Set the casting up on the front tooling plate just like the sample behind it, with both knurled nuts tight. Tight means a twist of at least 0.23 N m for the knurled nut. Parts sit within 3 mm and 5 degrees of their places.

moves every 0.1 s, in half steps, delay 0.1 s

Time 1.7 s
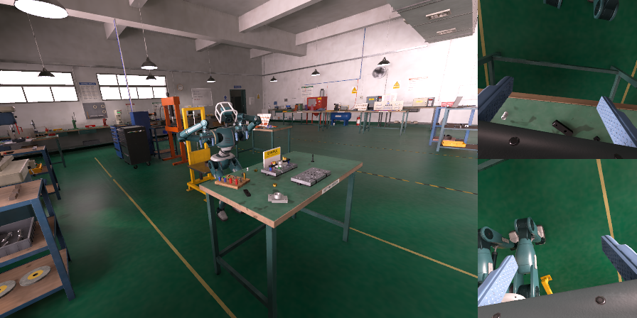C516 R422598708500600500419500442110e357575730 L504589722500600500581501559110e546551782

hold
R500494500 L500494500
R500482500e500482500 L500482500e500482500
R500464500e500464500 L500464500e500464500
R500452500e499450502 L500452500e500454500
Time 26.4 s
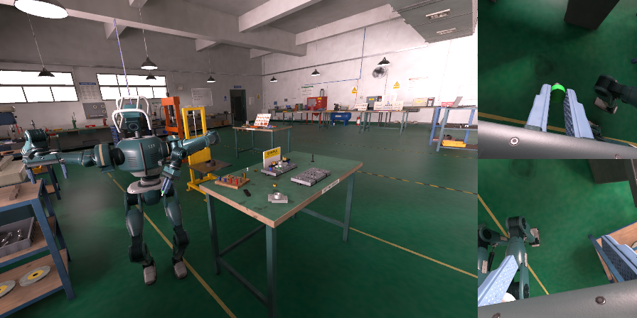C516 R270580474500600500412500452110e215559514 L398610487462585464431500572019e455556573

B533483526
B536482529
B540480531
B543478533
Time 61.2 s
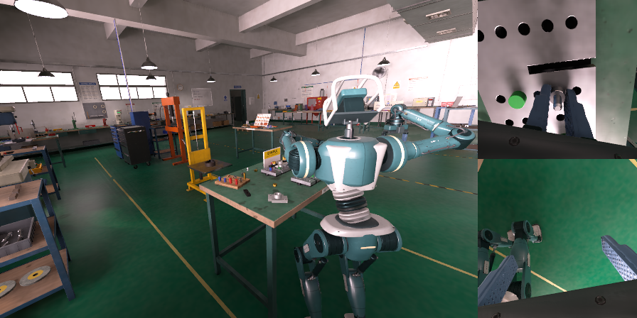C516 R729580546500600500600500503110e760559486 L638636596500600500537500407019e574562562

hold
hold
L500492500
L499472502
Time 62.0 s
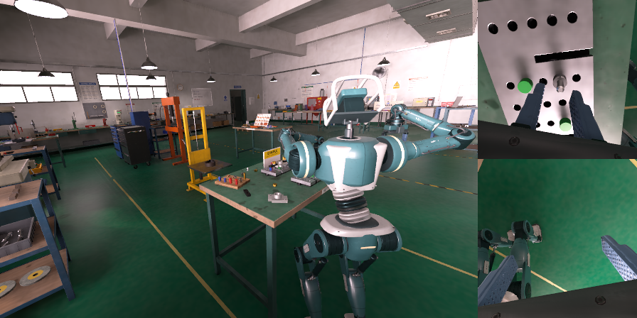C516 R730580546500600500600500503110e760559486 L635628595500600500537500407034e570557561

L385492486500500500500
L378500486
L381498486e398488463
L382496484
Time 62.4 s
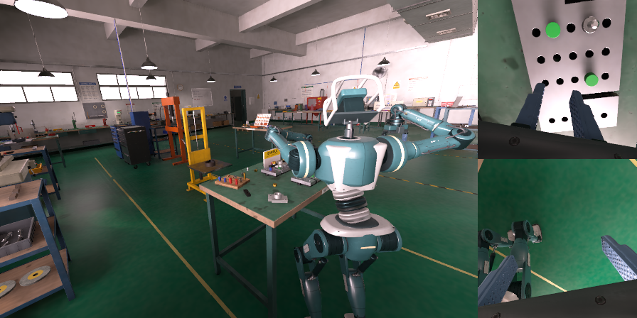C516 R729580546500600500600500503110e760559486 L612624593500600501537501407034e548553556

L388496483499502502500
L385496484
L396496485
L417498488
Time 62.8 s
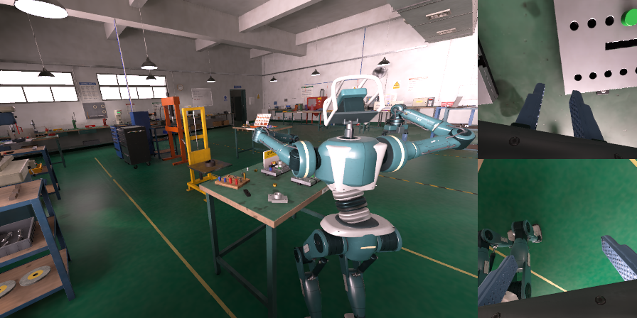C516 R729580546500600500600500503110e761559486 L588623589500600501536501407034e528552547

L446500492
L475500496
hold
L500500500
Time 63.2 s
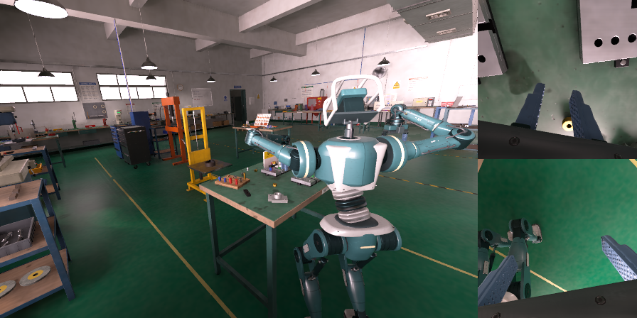C516 R729580546500600500600500503110e761559486 L575623588500600501536501407034e519553540

hold
B501499503
B506495515
B513490532
B519485549
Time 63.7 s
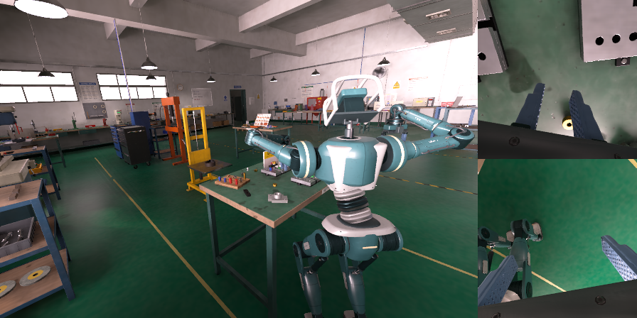C516 R729580548500600501600500505110e761559489 L574623587500600501538501407034e519553539

B523482559
B524482562
B522483556
B517487544
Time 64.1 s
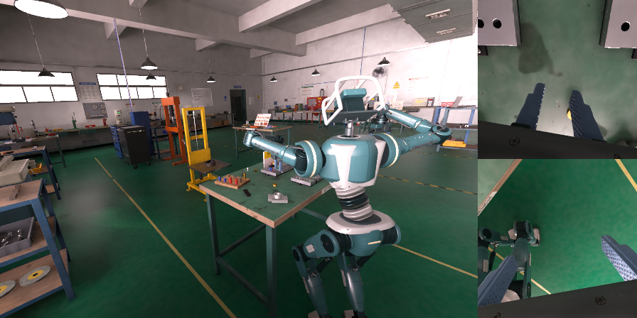C516 R722580573500600500598500521110e763559520 L563623587500600500552501415034e516553530

B510492526
hold
hold
hold
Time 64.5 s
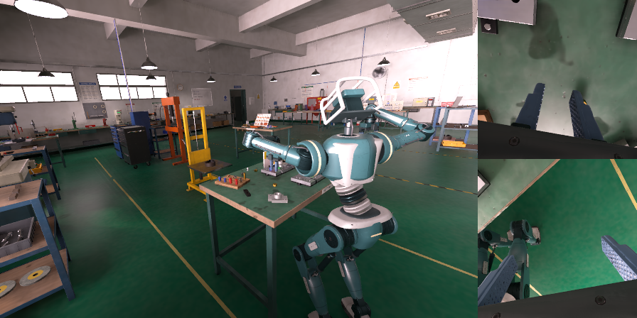C516 R717581587500600500596500529110e762559537 L557623586500600500560500420034e515553525

hold
hold
hold
L481500498
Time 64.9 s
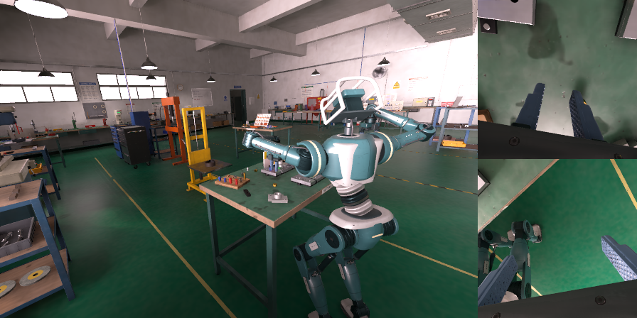C516 R717580586500600500596500529110e762559536 L557623586500600500559501419034e515553525

L458500496
L429500494
L410500493
L399500492
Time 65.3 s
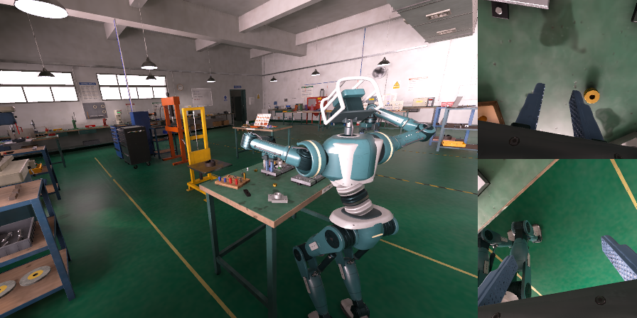C516 R717580586500600500596500529110e762559536 L546623585500600501559501420034e512555521

L397498490
L396498492500502500500e483508462
L395498494e487506468
L398500493e490510477
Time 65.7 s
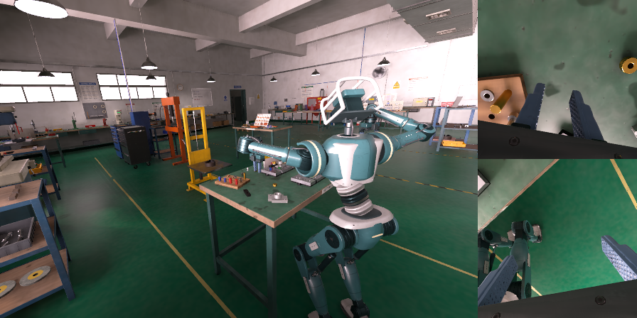C516 R717580586500600500596500529110e762559536 L525623583500600500559500419034e507558512

L399504492e492510481
L402518491
L412532491
L436540495
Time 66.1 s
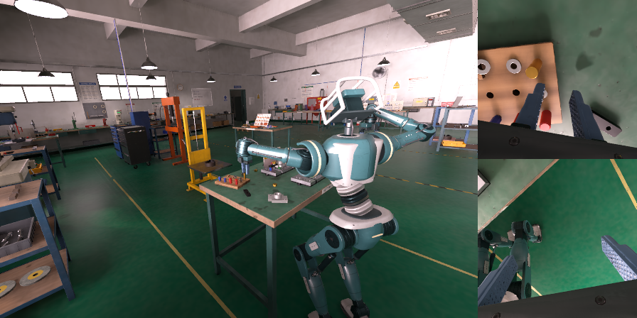C516 R717580586500600500596500529110e762559536 L504625582500600500559500419034e506560508

L465538496
L487524498
L496508499
hold
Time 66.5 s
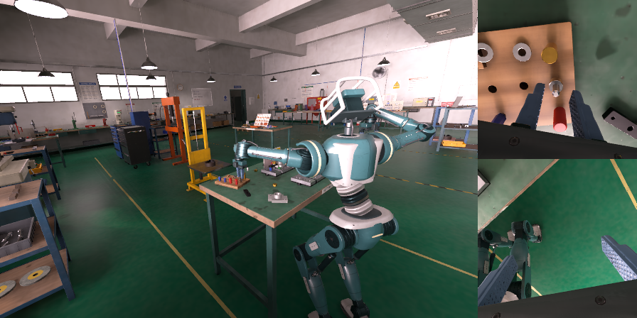C516 R717580586500600500596500529110e762559536 L497631581500600500559500419034e505563508

hold
hold
L500518503500502500500
L500534503
L500536500
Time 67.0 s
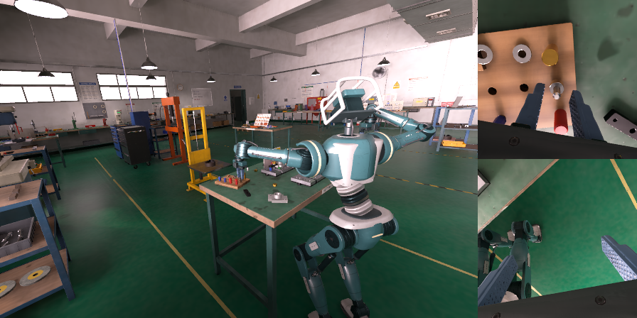C516 R717580586500600500596500529110e762559536 L497634581500600500558500419034e505564508

L500526500
L501514498
hold
hold
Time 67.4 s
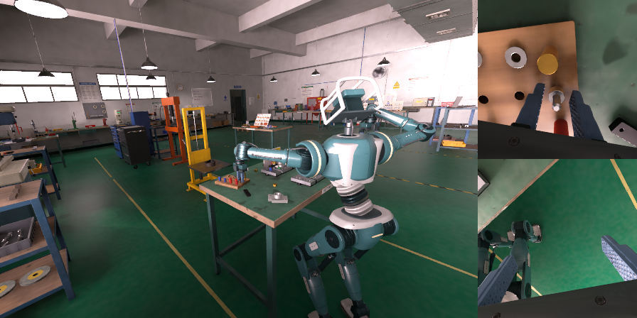C516 R717580586500600500596500529110e762559536 L497638581500600500558500418034e505566509

L500500500500500500466
hold
hold
hold
hold
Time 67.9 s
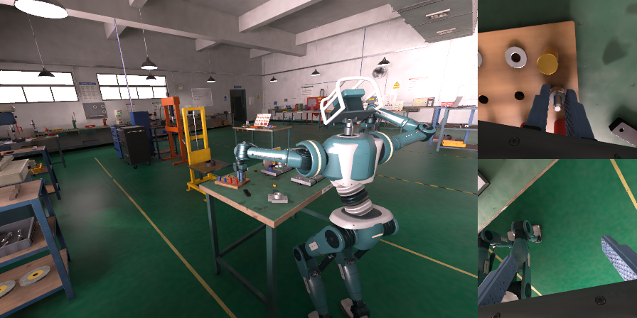C516 R717580586500600500596500529110e762559536 L497638581500600500558500418019e505566509

hold
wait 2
L503476500
L508452499
L532428501
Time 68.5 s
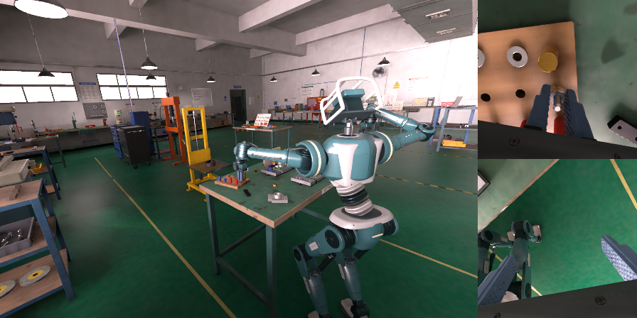C516 R717580586500600500596500529110e762559536 L497635581500600501558501418019e505565509

L556424505
L586444509e508466506
L604472511
L612490511
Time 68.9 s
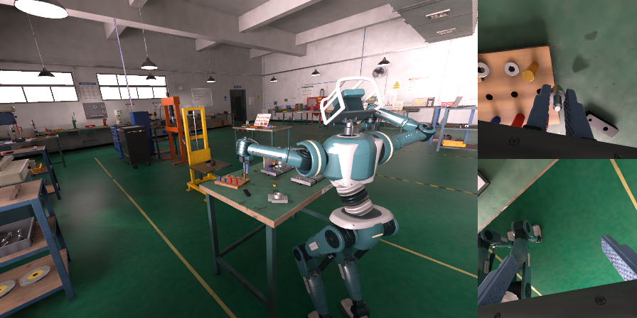C516 R717580586500600500596500529110e762559536 L511622582500600501558501418019e506560508

L613496512500498500500
L610498513
L610498513
L613498512e527480548
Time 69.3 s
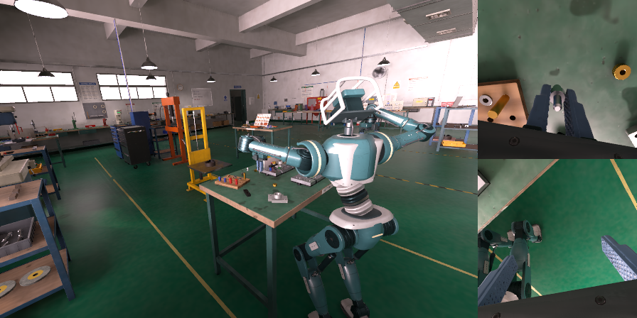C516 R717580586500600500596500529110e762559536 L534621585499600501559501419019e508557514

L616498512e534478555
L613496512498498499500e538482559
L613496512e543486560
L614496511e550484560
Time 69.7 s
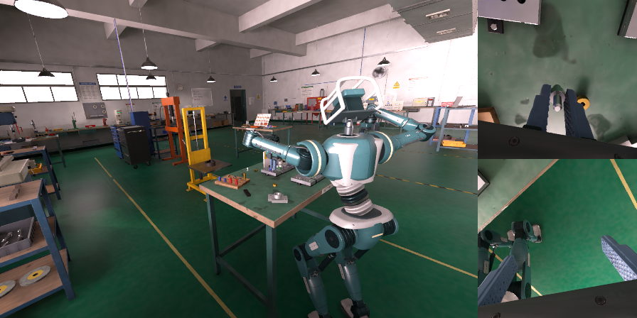C516 R717580586500600500596500529110e762559536 L559621588499600500559500420019e516553526

L614496511
L613496510
L611500508501498498500
L612508511
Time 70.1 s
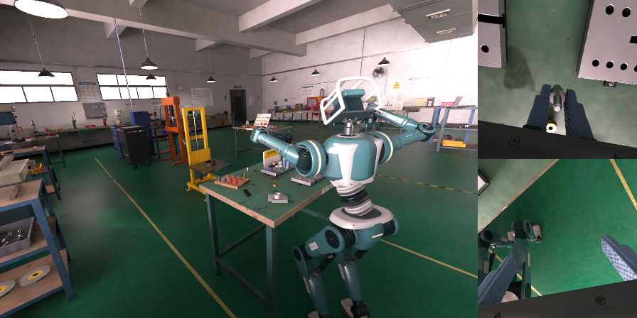C516 R717580586500600500596500529110e762559536 L583620589499600500560500420019e527550539

L612516514
L612526514e584506555
L604534511e584508548
L575538506e562514534
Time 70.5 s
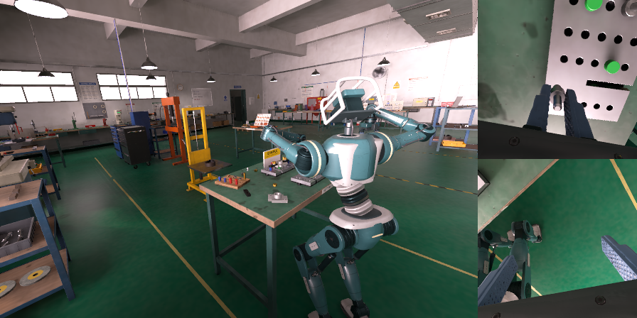C516 R717580586500600500596500529110e762559536 L606625592500600500560500420019e543550551

L542538504e534520521
L516524502e513514510
hold
hold
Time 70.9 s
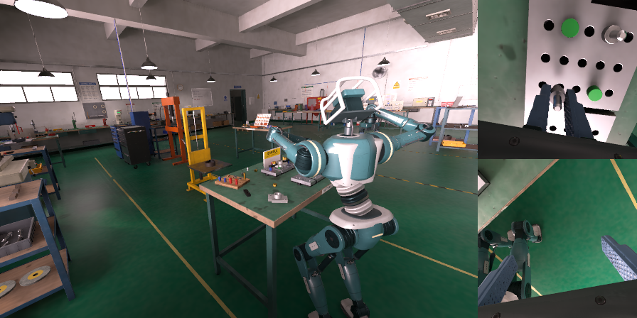C516 R717580586500600500596500529110e762559536 L615631593500600500560500420019e553554556

hold
L501502496
L503504492
hold
hold
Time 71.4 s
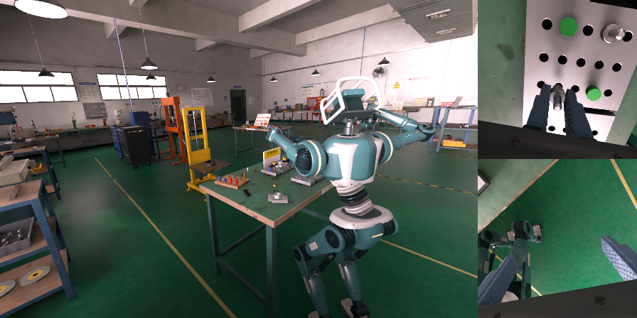C516 R717580586500600500596500529110e762559536 L615631592500600500560500420019e553554556

hold
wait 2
L500502500
L498506499
L498510499
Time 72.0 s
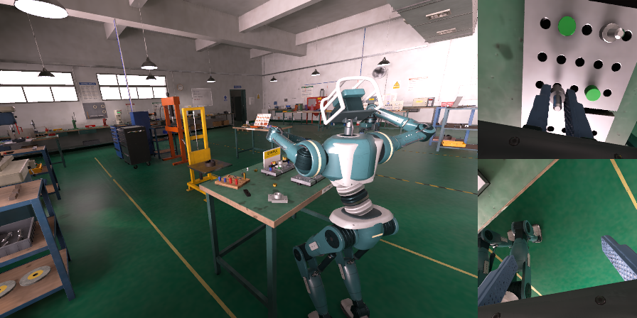C516 R717580586500600500596500529110e762559536 L615632592500600500560500420019e553554556

L500510500
L501510498
L501510498
L500508500
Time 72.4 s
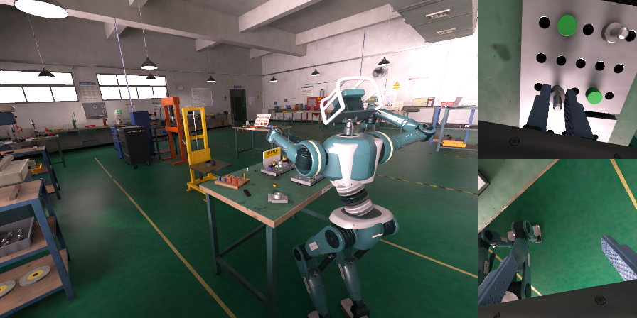C516 R717580586500600500596500529110e762559536 L615634591500600501560500420019e553555556

L501510498
L500510497
L500510497
hold
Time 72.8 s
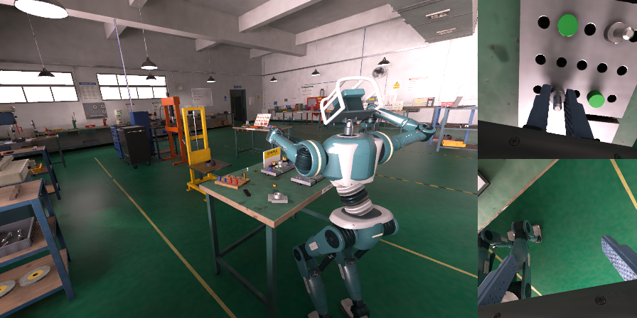C516 R717580586500600500596500529110e762559536 L615636591500600501560501420019e553556557

L500504497
hold
hold
L500500500500500500500
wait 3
L500500500500500500515
L500500500500500500511
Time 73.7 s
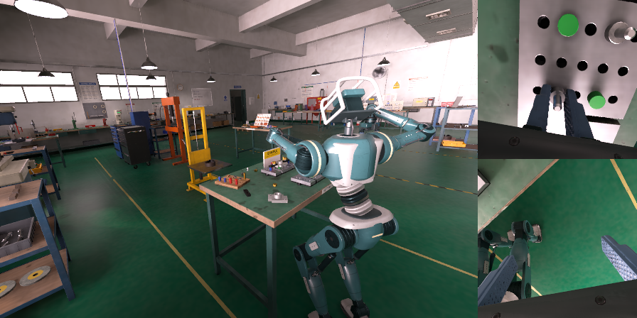C516 R717580586500600500596500529110e762559536 L615636592500600501560501420019e553556557

hold
hold
L500492500
L498472499499498502500
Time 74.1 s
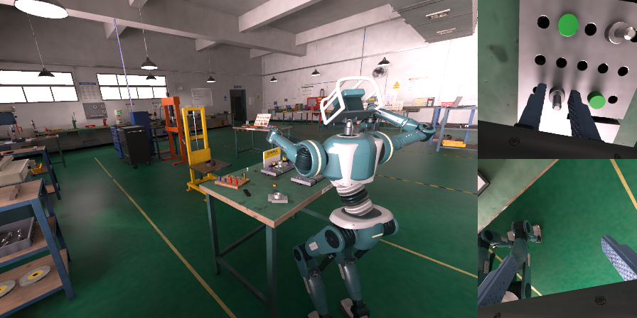C516 R717580586500600500596500529110e762559536 L615636591500600501560501420030e553556557

L487452498500494500500
L458446499501484498500
L426454499502474497505
L404472501504468495500
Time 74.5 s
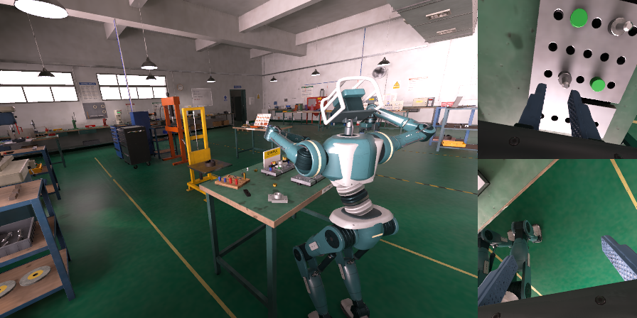C516 R717580586500600500596500529110e762559536 L609627591500600501566501425030e549552554

L393488502504462495500
L386496502505460496497
L386498499505460496500e427496438
L388498499505462496500
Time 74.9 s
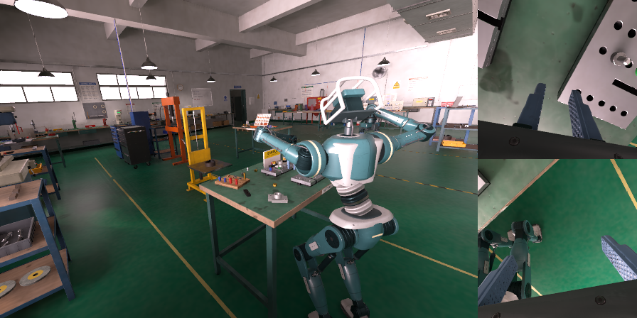C516 R717580586500600500596500529110e762559536 L587624592503600505584500446032e532550543

L391498498507462498500
L388500499506462499500
L389498502506462499500
L389498502506460499500
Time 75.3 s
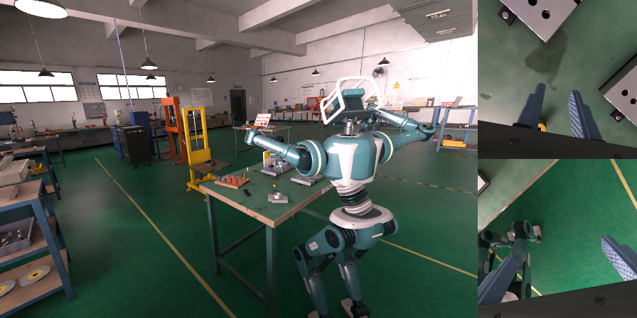C516 R717580586500600500596500529110e762559536 L563624591503599511596500471032e518551529

L389498502507460500500e466506442
L386500502507460500500e472506447
L388498503507462500500e476510452
L388498503506462502500e480512460
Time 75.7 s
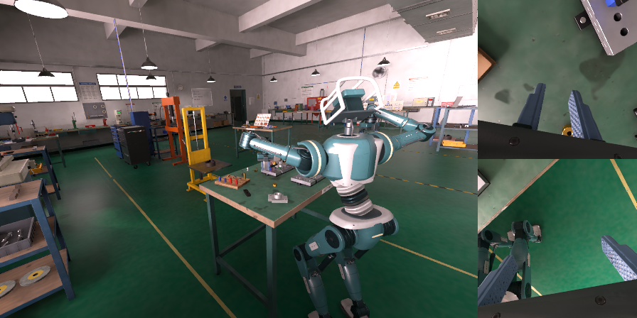C516 R717580586500600500596500529110e762559536 L539623592500599516600500500032e511553517

L388498503506460502500e484510465
L387496500506462502500
L384496501506460502500
L386500499508460503500
